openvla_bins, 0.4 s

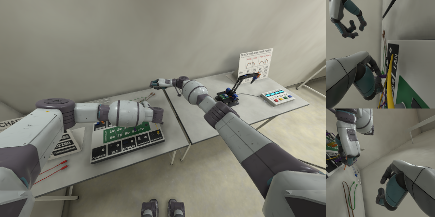R -86 -175 904, -78 15 61, -63 -20 -75, 5, tips 24 40 133, 27 77 136, 9 54 93. L -201 24 843, -80 32 51, -3 82 -57, 0, tips 21 -50 131, 29 -66 134, 9 -56 79. Base. Head 0 51. Camera 740, 0 -63 -78

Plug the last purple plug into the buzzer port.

128 128 128 128 128 128 11 128 128 128 128 128 128 128 128 128 128 127 127 128 128 128 0 128 128 128 128 128 128 128 128 128 128 128 128 128 128
